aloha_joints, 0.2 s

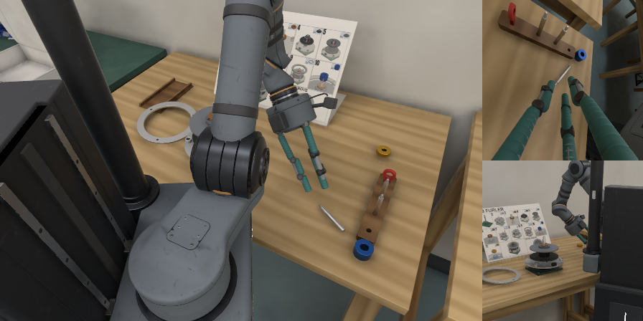R joints -63 -12 33 124 -52 69 -127, 309 269 71, 34 -57 -75, 38 -65 66, 34. Torso joints 697. Base. Camera 174 -219 631, -5 71 -70, 100 1 -6
[-1.102, -0.211, 0.584, 2.169, -0.914, 1.210, -2.222, 0.27, 0.697, 0.000, 0.000, 0.000]

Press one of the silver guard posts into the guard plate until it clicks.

[-1.094, -0.213, 0.599, 2.182, -0.919, 1.181, -2.197, 0.16, 0.697, 0.000, 0.000, 0.000]
